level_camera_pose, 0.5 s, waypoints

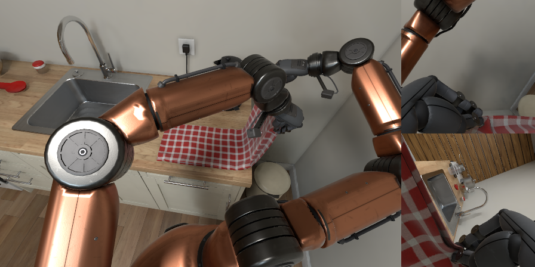R 236 391 515, -29 89 35, -92 -35 14, 0, tips 13 30 105, 18 41 105, 3 39 106, -11 39 103. L 213 398 323, 1 95 32, -99 -4 15, 0, tips 13 -34 105, 18 -43 106, 2 -43 107, -11 -40 103. Head -36 52. Camera 687, 0 79 61, 100 0 0
R559598379471589535408465514000t500500500i500500500m500500500r500500500 L553599331501595532401496515000t500500500i500500500m500500500r500500500 E500500

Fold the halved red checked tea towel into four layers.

Rt506541474i496475485m502487491 L553600331501595532401496515000t506459473i497525485m502516491r501502499
